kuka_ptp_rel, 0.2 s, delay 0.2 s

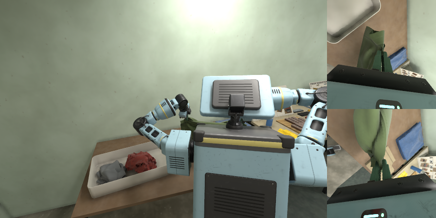R joints 152 34 -103 124 99 -76 173, 418 -101 361, 42 5 -91, 90 9 42, 7. L joints 109 60 -63 121 81 -94 -43, 486 270 343, 47 -9 -88, 86 -18 48, 4. Torso joints 456. Base. Camera -587 117 906, 88 27 -40, 25 -96 -9

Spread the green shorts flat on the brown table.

R: PTP_REL {A1 0.21, A2 -3.75, A3 1.32, A4 -0.59, A5 4.62, A6 -0.48, A7 0.22}
R: GRIP(5.4)
L: PTP_REL {A1 -1.13, A2 0.27, A3 -1.39, A4 -0.22, A5 -2.92, A6 0.82, A7 -5.51}
L: GRIP(2.5)
